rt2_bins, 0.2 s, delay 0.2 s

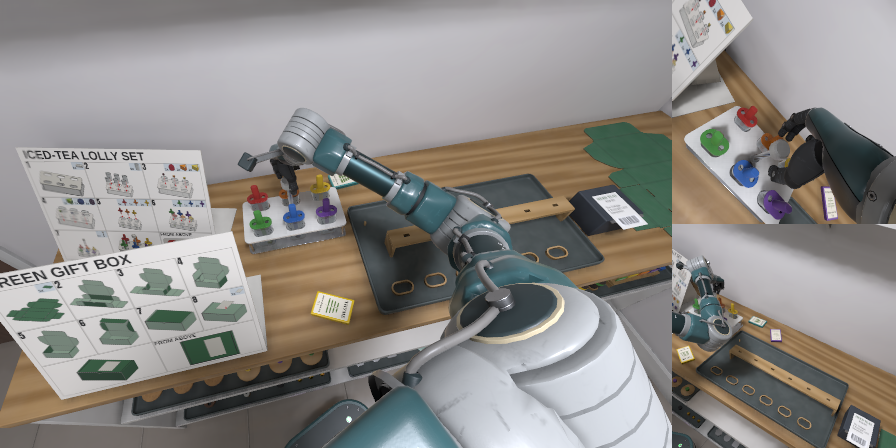R 587 -230 1069, -1 -1 -100, 100 -10 -1, 48, tips 15 15 124, 24 78 125, 6 78 125, -10 40 66, -22 40 59. Base. Head -34 54. Camera 113 -46 1589, 48 -33 -82, -57 -82 0

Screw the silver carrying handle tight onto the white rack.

0 128 128 128 128 128 182 127 128 128 128 128 128 128 128 128 128 128 128 128 128 128 128 128 128 128 128 128
